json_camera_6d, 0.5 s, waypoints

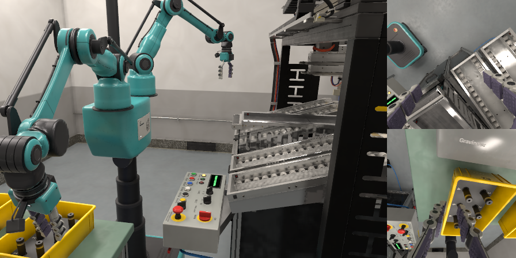R -339 244 689, -6 78 63, -97 -20 15, 26. L 206 -327 1854, -1 96 26, 57 -21 79, 116. Camera 1404, 1 -96 -27
{"right": {"position": [-0.339, 0.244, 0.689], "rotation": [-0.243, 0.599, -0.763, -0.968, -0.198, 0.154], "gripper": 0.026}, "left": {"position": [0.206, -0.327, 1.854], "rotation": [-0.822, -0.157, 0.547, 0.569, -0.213, 0.794], "gripper": 0.116}}

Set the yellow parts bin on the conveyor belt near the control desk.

{"right": {"position": [-0.331, 0.270, 0.761], "rotation": [-0.230, 0.599, -0.767, -0.971, -0.195, 0.139], "gripper": 0.026}, "left": {"position": [0.206, -0.327, 1.854], "rotation": [-0.822, -0.157, 0.547, 0.569, -0.213, 0.794], "gripper": 0.116}}
